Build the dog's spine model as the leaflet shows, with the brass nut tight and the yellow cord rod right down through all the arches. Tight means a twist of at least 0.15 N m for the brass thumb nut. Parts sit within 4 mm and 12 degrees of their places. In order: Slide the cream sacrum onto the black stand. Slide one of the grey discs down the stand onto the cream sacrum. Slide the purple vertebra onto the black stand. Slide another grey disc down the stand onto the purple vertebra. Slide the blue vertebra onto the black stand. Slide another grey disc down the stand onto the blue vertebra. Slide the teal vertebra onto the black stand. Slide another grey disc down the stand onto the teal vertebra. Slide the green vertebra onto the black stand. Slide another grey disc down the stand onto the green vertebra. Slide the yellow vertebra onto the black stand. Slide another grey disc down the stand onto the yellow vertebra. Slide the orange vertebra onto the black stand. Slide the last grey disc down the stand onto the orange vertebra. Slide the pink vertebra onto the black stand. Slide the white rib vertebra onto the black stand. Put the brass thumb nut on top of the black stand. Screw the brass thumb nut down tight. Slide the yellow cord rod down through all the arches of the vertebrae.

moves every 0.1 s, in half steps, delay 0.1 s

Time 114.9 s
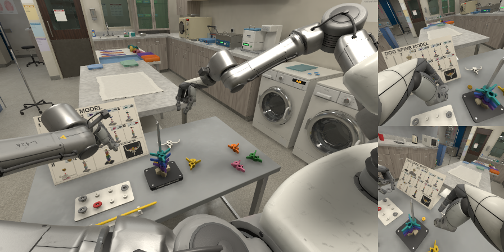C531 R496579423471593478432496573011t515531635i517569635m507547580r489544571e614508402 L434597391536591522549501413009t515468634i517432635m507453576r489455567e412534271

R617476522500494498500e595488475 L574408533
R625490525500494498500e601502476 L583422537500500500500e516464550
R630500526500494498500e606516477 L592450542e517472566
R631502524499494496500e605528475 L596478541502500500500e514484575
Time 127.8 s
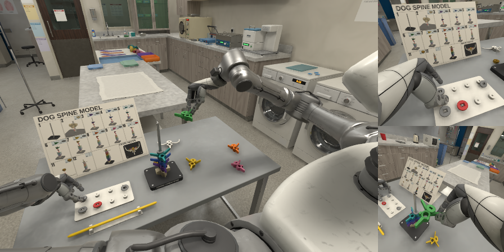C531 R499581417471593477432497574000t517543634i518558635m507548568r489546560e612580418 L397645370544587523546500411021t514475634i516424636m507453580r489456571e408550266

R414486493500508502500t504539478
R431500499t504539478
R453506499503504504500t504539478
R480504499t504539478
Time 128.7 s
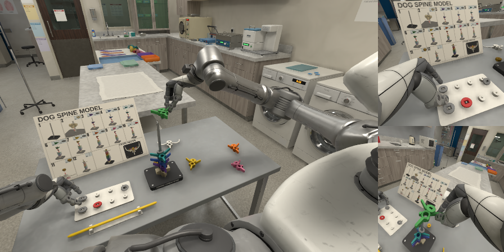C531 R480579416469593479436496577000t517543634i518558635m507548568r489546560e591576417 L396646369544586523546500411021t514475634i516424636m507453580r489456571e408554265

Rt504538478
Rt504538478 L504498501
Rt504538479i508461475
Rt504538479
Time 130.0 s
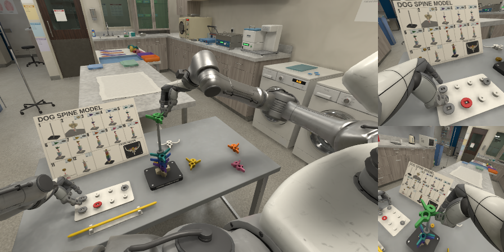C531 R476582412469593479437496578000t517543634i518559635m507548568r489546560e587577416 L396647369544586523546500411021t514475634i516424636m507453580r489456571e408554265

R504522499t504538479
R502522498t504538479
R502518498t504538479
R504512497t504538479
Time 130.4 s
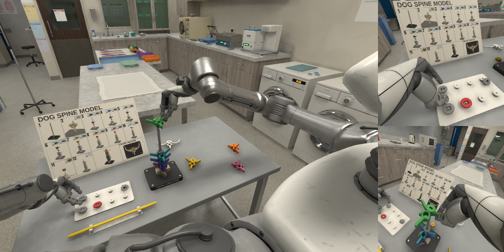C531 R476587412469593480437496578000t517544634i518559635m507548568r489546560e588581416 L396646369544586523546500411021t514475634i516424636m507453580r489456571e408554265

R504504499t504538479
Rt504538479
Rt504538479
Rt504538479
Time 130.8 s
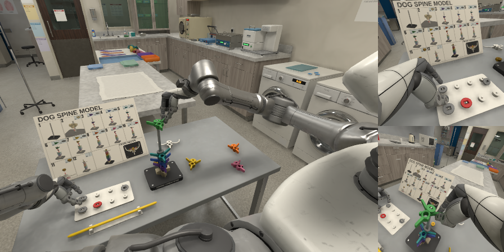C531 R476588412469593479437496578000t517544634i518559635m507548568r489546560e588582416 L396646369544586523546500411021t514475634i516424636m507453580r489456571e408554265

Rt504538479
Rt504538479
R506498499t504538479
Rt504538479
Rt504538479
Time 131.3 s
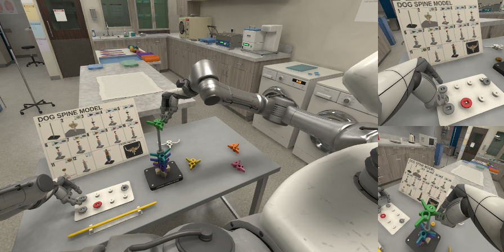C531 R476588412469593479437496578000t517544634i518559635m507548568r489546560e588582416 L396646369544586523546500411021t514475634i516424636m507453580r489456571e408554265

Rt504538479
Rt504538479
Rt504538479
Rt503538479 Le497520496
Rt503538479 Le498530486
Rt503538479 Le497540482
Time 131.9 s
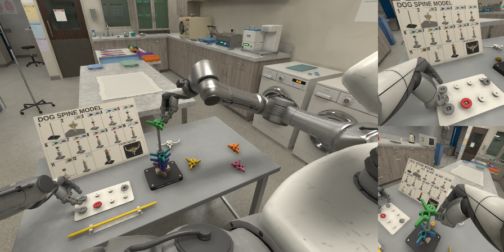C531 R476588412469593479437496578000t517544634i518559635m507548568r489546560e588582416 L396647369544587523546500411021t514475634i516424636m507453580r489456571e408556263

Rt503538479 Le497544482
Rt503538479 L504498499e499546480
Rt503538479 Le499548482
Rt503538479i508460474 Le499546482
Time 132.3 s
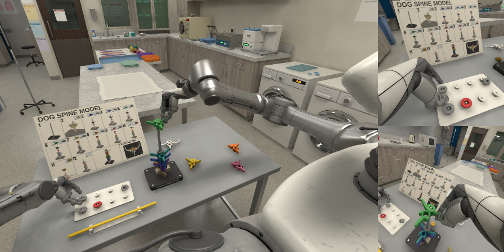C531 R476588412469593479437496578000t517544634i518559635m507548568r489546560e588582416 L396647369544587523546500411021t514475634i516424636m507453580r489456571e407562259

Rt503538479e496500499 Le501550484
Rt503538479 Le504560485
Rt503538479 Le506564485
Rt503538479 Le508564485
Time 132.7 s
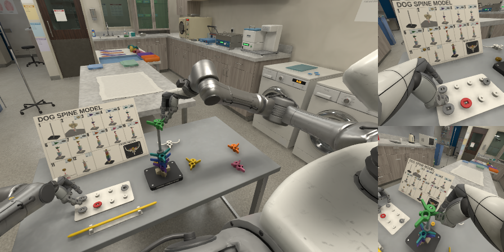C531 R476588412469593479437496578000t517544634i518559635m507548568r489546560e588582416 L396647369544587523546500411021t514475634i516424636m507453580r489456571e408572255

Rt503538479 Le510574488
Rt503537479i508460474 Le513578492
Rt503538479 Le517586495
Rt503538479 L504496501500502502500e523594502
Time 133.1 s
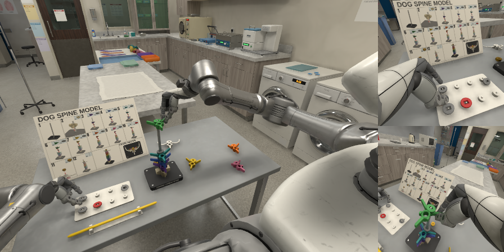C531 R476588412469593480437496578000t517544634i518559635m507548568r489546560e588582416 L396646369544586523546500411021t514475634i516424636m507453580r489456571e411590251

Rt503538479 L504498499e526590508
Rt503537479 L504498499500500500500e518558509
Rt503538479 L504498499
Rt503538479
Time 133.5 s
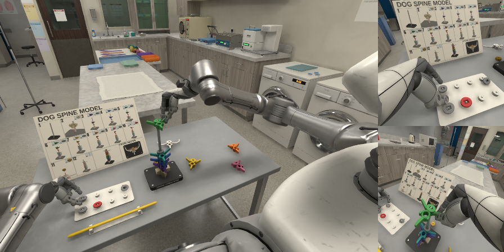C531 R476588412469593479437496578000t517544634i518559635m507548568r489546560e588582416 L396647369544587523546500411021t514475634i516424636m507453580r489456571e415602251

Rt503537479
Rt503537479
R504506499t503537479 L501502504
R504524499t503537479 L497512517
R504548499t503537479 L495522521500498500500
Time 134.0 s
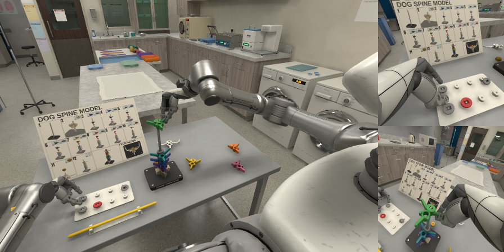C531 R476589412469593480437496578000t517544634i518559635m507548568r489546560e588584415 L396647370544587523546500411021t514475634i516424636m507453580r489456571e415603253

R504574499t503537479 L498528514
R506590499t503537479e517556489 L501522504
R506594497t503537479e518556487 L502508500
R506582499t503537479
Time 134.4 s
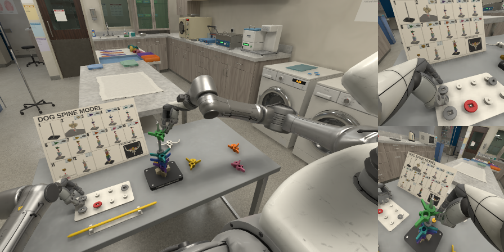C531 R476605412469593479437496578000t517544633i518559635m507548568r489546560e592594413 L395653372545586523547500412021t514475634i516424636m507453580r489456571e416606255

R504562499t503537480
R504542499t503537480
R504526499t503537480
R504516499t503537480
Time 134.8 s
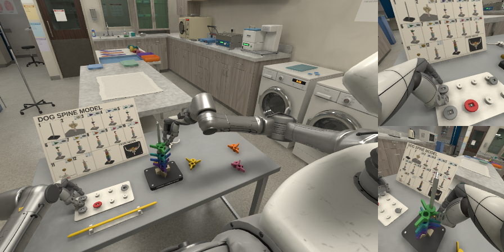C531 R476617412469593479437496578000t517544634i518559635m507548568r489546560e593601411 L395653372544587523547500412021t514475634i516424636m507453580r489456571e416606255

Rt503537480
Rt503537480
Rt502531485i506466481 Lt500499500i500503500
Rt500512496i502486495 Lt501496500i500506500
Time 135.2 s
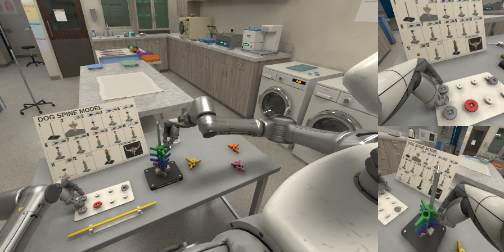C531 R476619412469593480437496578000t517544634i518559635m507548568r489546560e593601411 L395653372544587523547500412021t514475634i516424636m507453580r489456571e416606255

Rt500500499i500501500 Lt501492500i500509499
Rt500500499 Lt501490500
Rt500500499 Lt501497500i501506500
Rt500499500i500500499 Lt500501500i501502500
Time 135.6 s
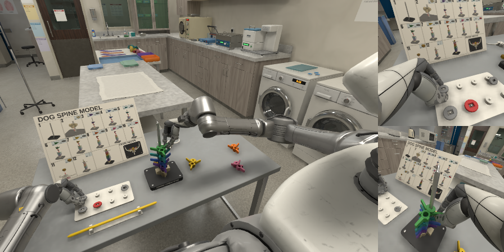C531 R476619412469593480437496578000t517542634i518561636m507548568r489546560e593602411 L395653372544587523547500412010t515469634i516431635m507453580r489456571e416606255

R504498497t500498500i500502499 Lt500499499i501504499m500500498r500500498
Rt499493500i499506499m500500502r500499503 Lt500495499i500505499m500500497r500500497
Rt498492500i498508500m500497505r500499506 Lt501494499i500504499m500500496
Rt499494501i499505501m500499507r500499506 Lr500499498
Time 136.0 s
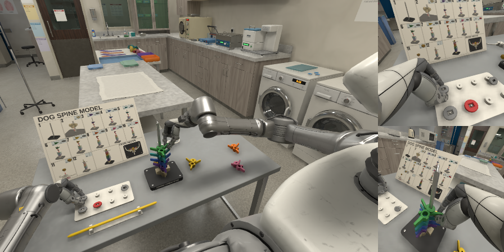C531 R476619412469593479437496578004t516537633i518565635m507548569r489546562e593602411 L395653372544587523547500412010t515469634i517433636m507452577r489456568e416606255

Rm500500504r500499506
Rm500500502r500499505
Rm499500502r500499504
L504488499
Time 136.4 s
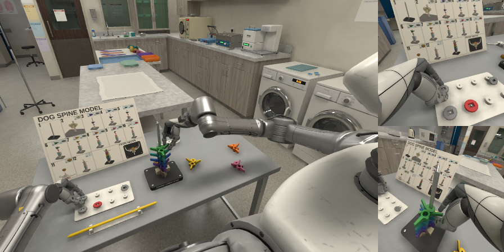C531 R476619412469593479437496578009t516532634i517569636m507547575r489544570e593602411 L395653372544587523547500412010t515469634i517433636m507452576r489455567e416606255

Rm500500502 L504476499
Rm500500502 L502470500
Rm500500502 L502472500
Rm500500502 L502482500
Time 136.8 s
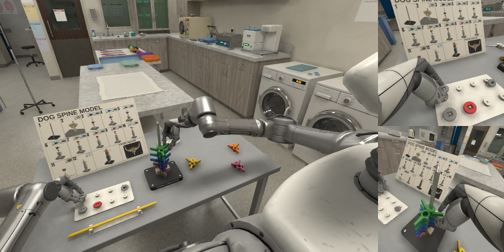C531 R476619412469593479437496578009t516532634i517569636m507546577r489544571e593602411 L395648373544587524547500412010t515469634i517433636m507452576r489455567e415604255

Rm500500502
Rm500501502
hold
R504496499 L504496497
R513492508 L504478499
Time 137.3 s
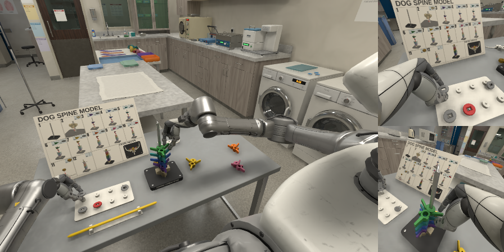C531 R476619412469593479437496578010t516532634i517569636m507547580r489544571e593602411 L395647373544587523547500412010t515469634i517433636m507452576r489455567e415603255

R526486520 L508456501
R546480533 L530432511
R562480543500502500500t500499500i499501500 L554420524
R567504540498512500500 L568412530500500502500
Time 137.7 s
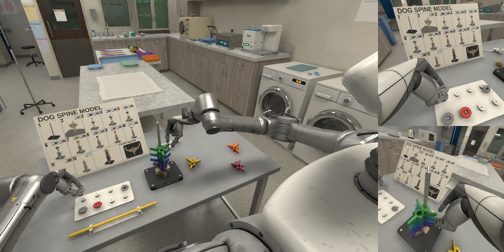C531 R481617416469593480437496578010t516532634i517569636m507547580r489544571e598600412 L397639374544587524547500412010t515469634i517433636m507452576r489455567e413600254

R568534530498522498500 L570412531
R561554517499530496500e543534487 L570414531
R554562508499534496500 L569414529
R551566504499534496500 L571414529
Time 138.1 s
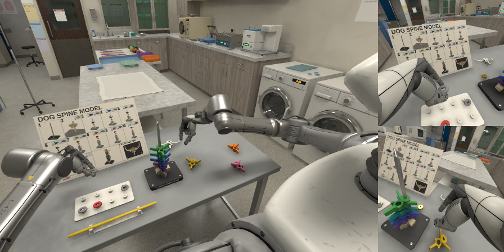C531 R494622423467593483449497586011t515532634i516570636m507547580r489544571e610604411 L411621380543587524547501412010t515469634i517433636m507452576r489455567e411595258

R551566504499534496500 L572412531502500500500
R554564506499534496500 L572412533
R553562504497534496500 L570412531
R547550503498528498500e521530480 L572414531
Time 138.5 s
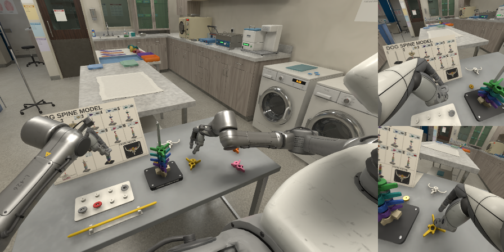C531 R505636424466593491471499596011t515531634i516570636m507547580r489544571e616614406 L425603387543587525548501412010t515469634i517433636m507452576r489455567e409590268

R535534503500520498500 L572414531
R518518501 L576420534502502500500
R506506499 L583432537
L591458540
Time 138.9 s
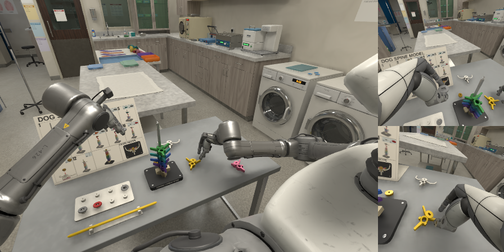C531 R512644425466594495486500599011t515531634i516570636m507547580r489544571e620619403 L442584396543587525547502412010t515469634i517433636m507452576r489455567e409583287

L596484541
L579500536
L557504525502500502500
L530502511
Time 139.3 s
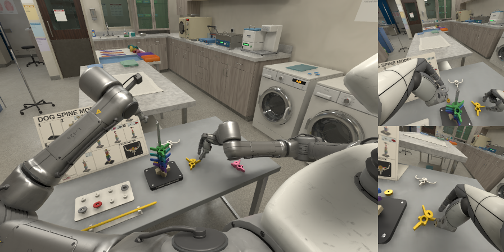C531 R512644426466594495486500599011t515531634i516570636m507547580r489544571e620619403 L458581403543587525547502412010t515469634i517433636m507452576r489455567e412583299

hold
L502498498
hold
hold
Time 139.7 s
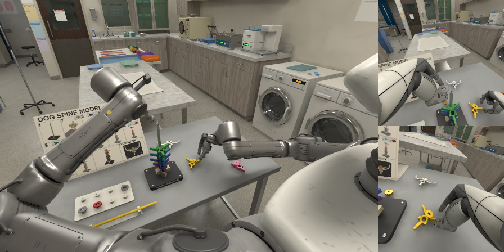C531 R512644426466594495486500599011t515531634i516570636m507547580r489544571e620619403 L462582405543587525547503412010t515469634i517433636m507452576r489455567e413584303

hold
R502498498500502500500 L502498498
hold
hold
R500500500 L502498498
